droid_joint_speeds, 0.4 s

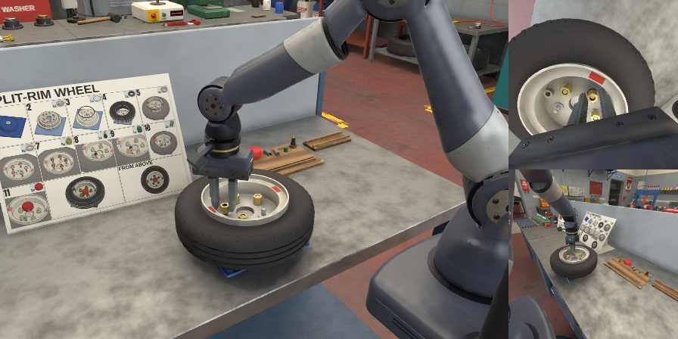R joints -38 41 81 0 58 -97, 442 298 90, 0 0 -100, 72 70 0, 23. Torso joints 530. Base. Camera -202 661 573, 73 -49 -48, -55 -83 2

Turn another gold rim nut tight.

[0.00, 0.01, 0.00, -0.01, 0.00, -1.70, 0.90, 0.000, 0.000, 0.000, 0.000]
